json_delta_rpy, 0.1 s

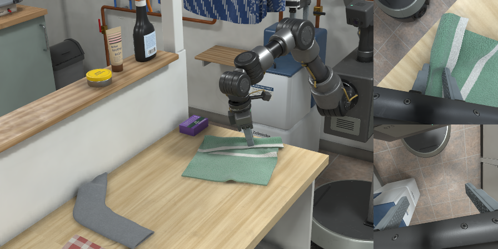R 312 51 207, 0 0 -100, 0 100 0, 110. L 170 715 23, -14 -22 -97, -54 84 -11, 26. Camera -604 2133 879, 52 -73 -44, -82 -57 -4

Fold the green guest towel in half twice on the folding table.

{"left": {"position": {"x": 0.1, "y": -0.4, "z": -0.1}, "rotation": {"roll": -0.6, "pitch": -0.7, "yaw": 0.1}, "grip": 0.18}}
